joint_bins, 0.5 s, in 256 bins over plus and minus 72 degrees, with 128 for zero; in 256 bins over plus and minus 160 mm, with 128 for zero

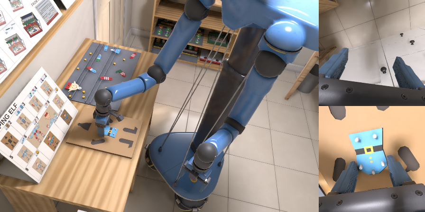R joints -6 27 74 0 -101 53, 593 -158 26, 0 0 -100, 73 68 0, 62. L joints 15 -1 117 0 -114 0, 408 303 53, 3 1 -100, -26 97 0, 94. Torso joints 679. Base. Camera 964 578 1120, -47 -49 -74, -80 58 13

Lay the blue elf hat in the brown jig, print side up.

128 128 132 128 124 128 169 128 128 128 128 128 128 255 128 128 128 128
